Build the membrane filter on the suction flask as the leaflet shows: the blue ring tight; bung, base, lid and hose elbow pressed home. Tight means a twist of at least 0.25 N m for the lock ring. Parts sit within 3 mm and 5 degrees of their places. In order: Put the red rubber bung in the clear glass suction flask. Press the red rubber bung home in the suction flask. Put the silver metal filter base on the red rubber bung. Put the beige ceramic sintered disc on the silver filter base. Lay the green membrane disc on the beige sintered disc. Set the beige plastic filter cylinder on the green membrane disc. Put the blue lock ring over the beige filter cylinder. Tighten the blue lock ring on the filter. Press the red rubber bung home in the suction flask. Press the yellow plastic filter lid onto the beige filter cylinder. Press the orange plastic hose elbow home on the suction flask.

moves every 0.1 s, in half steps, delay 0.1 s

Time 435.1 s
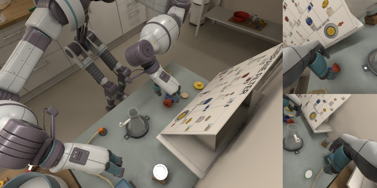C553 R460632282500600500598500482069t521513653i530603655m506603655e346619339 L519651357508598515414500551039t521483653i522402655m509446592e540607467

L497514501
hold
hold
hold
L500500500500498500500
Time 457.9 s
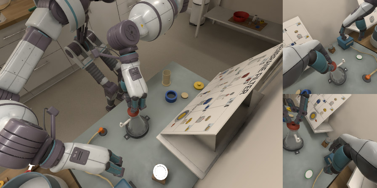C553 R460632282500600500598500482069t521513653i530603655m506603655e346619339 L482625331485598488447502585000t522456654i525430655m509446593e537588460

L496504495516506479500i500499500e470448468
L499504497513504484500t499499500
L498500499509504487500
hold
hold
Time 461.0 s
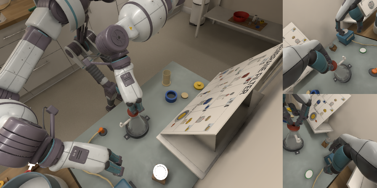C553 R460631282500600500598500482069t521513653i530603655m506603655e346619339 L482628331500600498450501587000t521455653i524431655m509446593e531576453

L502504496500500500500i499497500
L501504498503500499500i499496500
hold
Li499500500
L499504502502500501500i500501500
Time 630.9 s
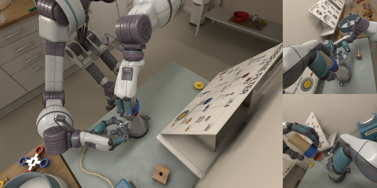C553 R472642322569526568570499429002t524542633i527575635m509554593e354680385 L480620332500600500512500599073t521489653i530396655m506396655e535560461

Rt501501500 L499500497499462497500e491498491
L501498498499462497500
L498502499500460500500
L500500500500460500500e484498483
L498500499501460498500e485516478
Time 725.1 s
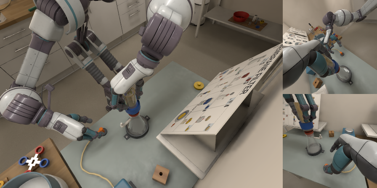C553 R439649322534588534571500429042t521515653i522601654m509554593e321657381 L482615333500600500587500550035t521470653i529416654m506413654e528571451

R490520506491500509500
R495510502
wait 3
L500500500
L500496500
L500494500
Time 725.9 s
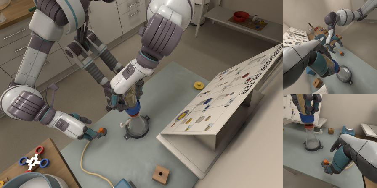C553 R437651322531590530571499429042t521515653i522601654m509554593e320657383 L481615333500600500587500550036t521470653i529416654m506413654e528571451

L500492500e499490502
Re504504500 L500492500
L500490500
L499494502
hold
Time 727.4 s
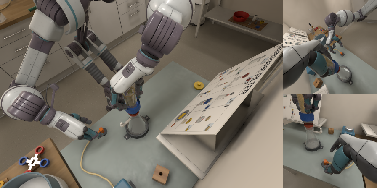C553 R437652322531590530571500430042t521515653i522601654m509554593e320657383 L482614332500600500587500550036t521470653i529416654m506413654e528570451

L502502501
L499502502
L499500502
L499500502
L499502502
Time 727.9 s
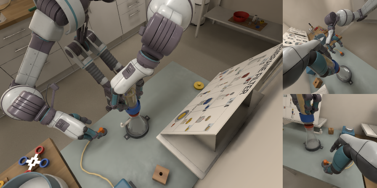C553 R437652322531590530571500429042t521515653i522601654m509554593e320657383 L482615333500600500587500550036t521470653i529416654m506413654e528571451

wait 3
L500502500t500494498i500504499m500503499
Lt500501500i500501500m500501500
Li500499500m500499500
hold
Lt500501500i500499500m500499500
Li500499500m500499500
Lt500505500i500495500m500495500
Lt500508500i500489500m500490500
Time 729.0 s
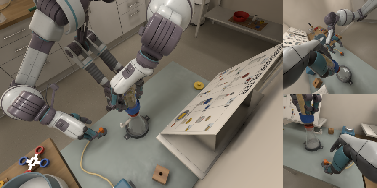C553 R437652322531590530571500429042t521515653i522601654m509554593e320657383 L481615333500600500587500550040t521473653i530414654m506411654e528571451

Lt500510500i500485500m500487500
Lt500509500i500490501m500489501
Lm500496501
Lm500501500
Li500501500
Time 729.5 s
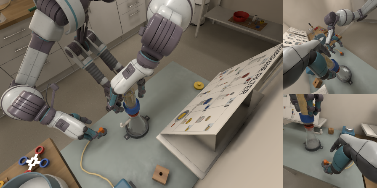C553 R437652322531590530571500430042t521515653i522601654m509554593e320657383 L482615333500600500587500550067t521485653i530398655m505396655e528571451

hold
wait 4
L501502498e498494499
hold
hold
hold
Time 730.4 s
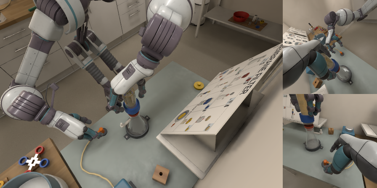C553 R437651322531590530571499430042t521515653i522601654m509554593e320657383 L482615333500600500587500550067t521486653i530399655m506398654e528571451

hold
L500486500
L498470499
L498448499
Re500500500 L498434499e490458497
Re500500500 L502418501e486430501
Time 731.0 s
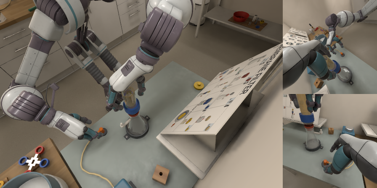C553 R437652322531590530571500430042t521515653i522601654m509554593e320657383 L481610332500600500587500550067t521486653i530399655m506398654e527568451

L506412501e483424502
L516412509
L528422520
L549446536e525472534
L569476549
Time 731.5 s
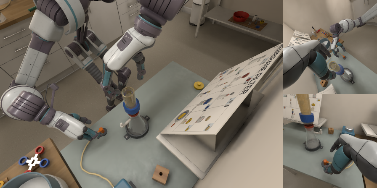C553 R437651322531590530571499429042t521515653i522601654m509554593e320657383 L485588335500600500587500550067t521486653i530399655m506398654e527553454

L580500559502496501500
L580510562502494501500
L577516560502494501500
L575516554500494500500
L575518554500492500500
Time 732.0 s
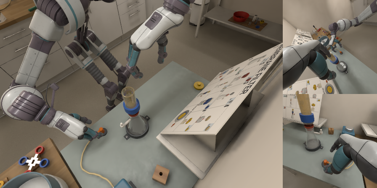C553 R437651323531590530571499429042t521515653i522601654m509554593e320658383 L504588349500600500585500553067t521486653i530399655m506398654e541556470

L575522559502492501500e546518566
R500500500499500502500 L573530558502492501500
L570538556500494500500e539518562
L565550551500494500500
L565552549502494501500
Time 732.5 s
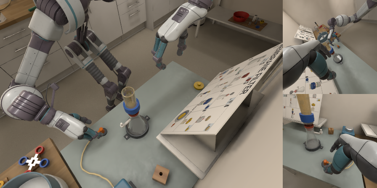C553 R437651322530591530571500429042t521515653i522601654m509554593e320657383 L522596363500600500581500558067t521486653i530399655m506398654e552562486

L562554545502492501500e528528554
L559556546500492500500
L558556548501492498500
L558558548500494500500
L559562546500494500500e519532549
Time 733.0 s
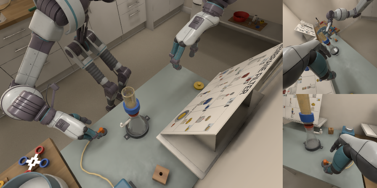C553 R437651322530591530571500429042t521515653i522601654m509554593e320657383 L537609375500600500577500563067t521486653i530399655m506398654e558570500

L558566545500494500500
L559566543500492500500
L560570544502492501500e514536546
L558570540502492501500
L553572533501494498500
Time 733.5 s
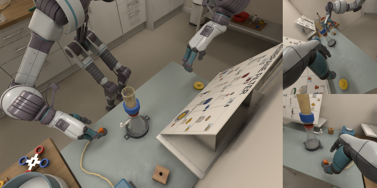C553 R437652322530591530571500429042t521515653i522601654m509554593e320657383 L551625385499600500574501568067t521486653i530399655m506398654e561578510

L542576523500494500500e503538524
L534586514500496500500
L524582506
L512576502e500536500
L508552498
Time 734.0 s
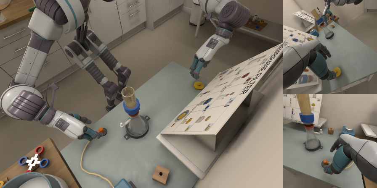C553 R437652322530591530571500429042t521515653i522601654m509554593e320657383 L561644391499600500571501571067t521486653i530399655m506398654e562588516

L504538497
L501518498
hold
hold
hold
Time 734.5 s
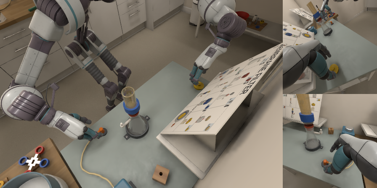C553 R437651322530591530571500429042t521515653i522601654m509554593e320657383 L562653391499600500571500571067t521486653i530399655m506398654e562592515

hold
Li500498500m500501500
Lt500507501i498491501m500513497
Lt500517501i496486501m501536476
Lt500522499i493478498m502542454
Lt500520497i494481497m503528449
Lm502510467
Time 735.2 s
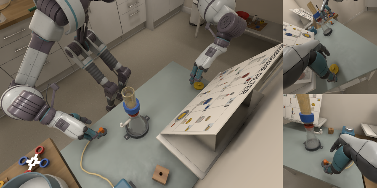C553 R437652322530591530571500429042t521515653i522601654m509554593e320657383 L562653391499600500571500571073t521502654i525382655m507436627e562592515

Lm501502487
Lm500501495
hold
hold
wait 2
L501502498t500493502i500501501
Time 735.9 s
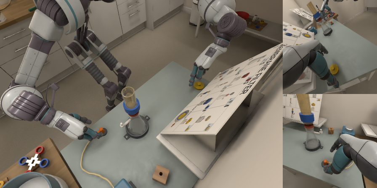C553 R437652322530591530571500429042t521515653i522601654m509554593e320657383 L562653391499600500571500571085t521514652i522371653m508446593e562592515

L501504498t500490502i500504502
L502508496t500488501i500507501
L504510497t500488500i500510501
L505512496t500490499i500510500
L506514494t500490500i500508499
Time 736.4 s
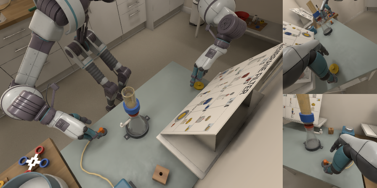C553 R437652322530591530571500429042t521515653i522601654m509554593e320657383 L562655390499600500571500570061t521496653i522384655m508446593e562593514

L506516494t500491499i499508499
L507518495t501491494i500509500
L506518494t502489487i500510496
L506518494t502490483i501510490e498502492
L503516495t501494487i502509485
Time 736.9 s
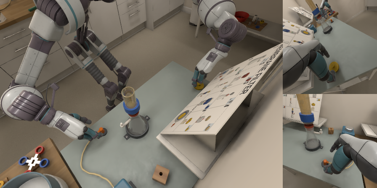C553 R437652322530591530571500429042t521515653i522601654m509554593e320657383 L564659389499600500571500570038t523481643i522398652m508446593e561595512

L501514498t501494493i503508486
L500518500t500493497i502509491
L502518501t500494499i502509496
L502518501t500493500i501508499
L500516500t500502500i500500499m500500499
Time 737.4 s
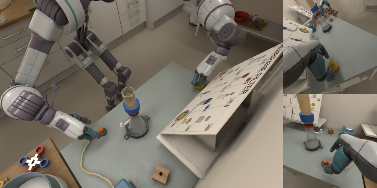C553 R437652322530591530571500429042t521515653i522601654m509554593e320657383 L564663388499600500571500571019t524469633i526415635m508446593e561597511

L500512500t500502500i500501500m500499500
L501508498t500499500i500502501
Li500503501m500500501
Lt500499500i500501500
Lt501497499i501504499m500500498
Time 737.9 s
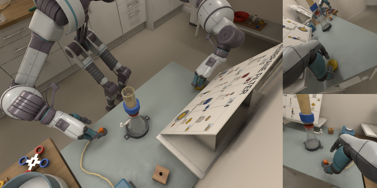C553 R437652322530591530571500429042t521515653i522601654m509554593e320657383 L564665388499600500571500571017t524469633i525417636m508445593e560598511

Lt500499500i500501500m500500499
Li500501500
L500502500t500499500i500498500m500500501
L500504500i500499500
L498506499
L499506497
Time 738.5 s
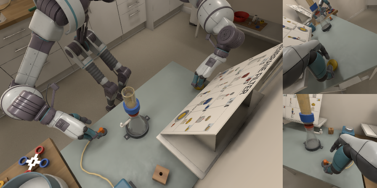C553 R437652322530591530571500429042t521515653i522601654m509554593e320657383 L564665388499600500571500571015t524466633i526418635m508446593e560599511

L499506497
L501506498
L500506500
L502506501
L501506503
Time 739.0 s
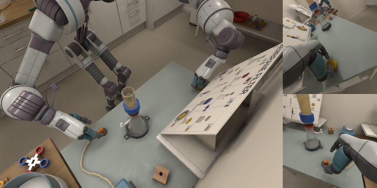C553 R437652322530591530571500429042t521515653i522601654m509554593e320657383 L564667388499600500571500571014t524466633i526417635m508445593e560600510

L501506503
L499506502
L500506500
L500506500
L500506500
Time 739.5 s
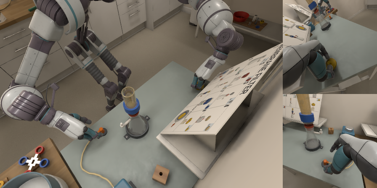C553 R437652322530591530571500429042t521515653i522601654m509554593e320657383 L564668388499600500571500571014t524466633i526417635m508445593e560600511

L500506500
L500506500
L498506499
L498508499
L500508500
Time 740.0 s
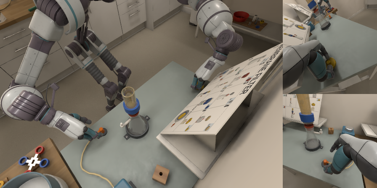C553 R437652322530591530571500429042t521515653i522601654m509554593e320657383 L564670388499600500571500571014t524466633i526418635m508445593e560601511

L500500500
hold
Li500498501
hold
hold
Li499499501
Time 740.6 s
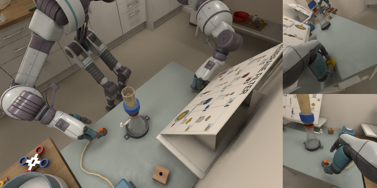C553 R437652322530591530571500429042t521515653i522601654m509554593e320657383 L564670388499600500571500571015t524466633i526417635m508445593e560602510

hold
Lt500499500i500500501
Lt500496500i501504500
Li501505500
Lt500497500i501505500
Lt500498500i500505500
Li500505500
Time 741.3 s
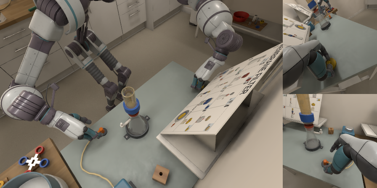C553 R437652322530591530571500429042t521515653i522601654m509554593e320657383 L564670388499600500571500571008t525462633i527423635m508445593e560602510

Lt499501500i500505500
Lt500503500i501505500
L500502500i501504500
Lt500499500i500499500
Lt500495499i500500499m500500498
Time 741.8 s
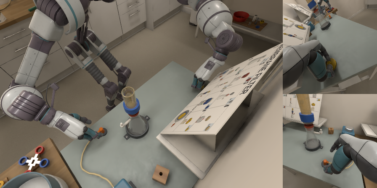C553 R437652322530591530571500429042t521515653i522601654m509554593e320657383 L564670388499600500571500571006t524464633i528430635m508445593e560602510

L502502501t500494499i500502499m500501496
L500502500
L500502500t500496499i500504499m500500496
Lm500500496
L500504500m500500496
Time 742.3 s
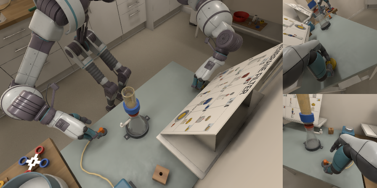C553 R437651322530591530571500429042t521515653i522601654m509554593e320657383 L564670388499600500571500571003t524461633i527429635m509446587e560602511

Lm500500496
hold
L500502500m500500496
hold
Lm500499497
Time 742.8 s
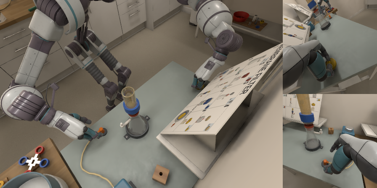C553 R437652322530591530571500429042t521515653i522601654m509554593e320657383 L564670388499600500571500571003t524461633i527429635m509446581e560602511

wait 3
L500504500
hold
hold
L500494500
L500488500
L502480501
L502478501
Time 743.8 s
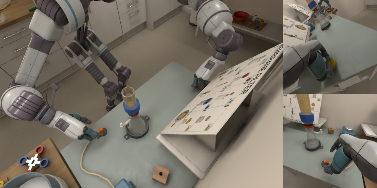C553 R437652322530591530571500429042t521515653i522601654m509554593e320657383 L564669388499600500571500571004t524461633i527429635m509445579e560601511

L502478501
L502480501
L502480501
L500480500
L498480499
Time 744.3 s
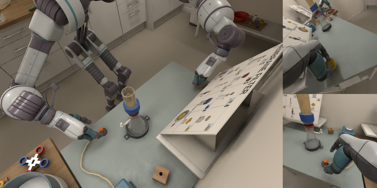C553 R437652322530591530571500429042t521515653i522601654m509554593e320657383 L565663388500600500571500570004t524461633i527429635m509445579e560599511

L498482499
L500488500
hold
hold
hold
